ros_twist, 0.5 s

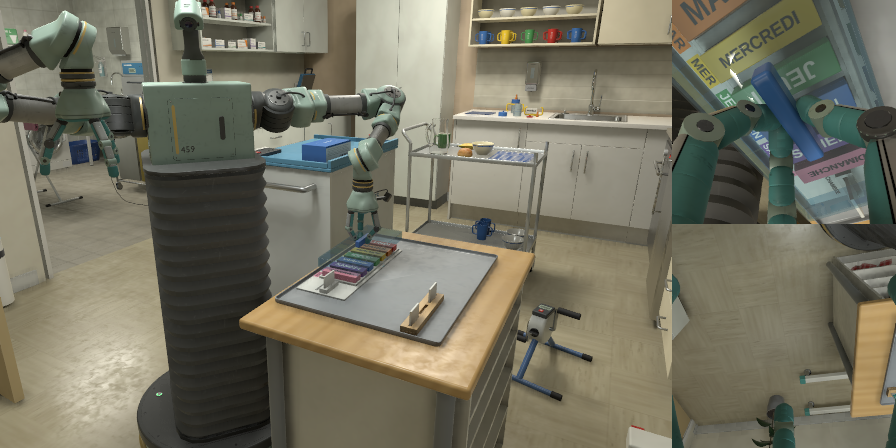R 375 -253 392, 0 0 -100, 0 100 0, 142, tips 0 -82 147, 71 41 147, -71 41 147. L 213 417 91, -2 0 -100, 78 63 -2, 7, tips 0 17 146, 6 -6 143, -6 -6 143. Base. Camera 1453 -160 584, -88 35 -31, 37 93 0

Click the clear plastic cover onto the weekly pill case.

right_twist: {linear: {x: -0.001, y: 0.000, z: 0.000}, angular: {x: 0.00, y: 0.00, z: 0.00}}
right_gripper: {position: 0.142}
right_thumb: {thumb_x: 0.000, thumb_y: 0.000, thumb_z: 0.000}
right_index: {index_x: 0.000, index_y: 0.000, index_z: 0.000}
right_middle: {middle_x: 0.000, middle_y: 0.000, middle_z: 0.000}
left_twist: {linear: {x: -0.002, y: 0.001, z: -0.011}, angular: {x: -0.02, y: 0.01, z: 0.00}}
left_gripper: {position: 0.011}
left_thumb: {thumb_x: 0.000, thumb_y: 0.000, thumb_z: 0.000}
left_index: {index_x: 0.002, index_y: 0.000, index_z: 0.000}
left_middle: {middle_x: -0.002, middle_y: 0.000, middle_z: 0.000}
cmd_vel: {linear: {x: 0.000, y: 0.000}, angular: {z: 0.000}}
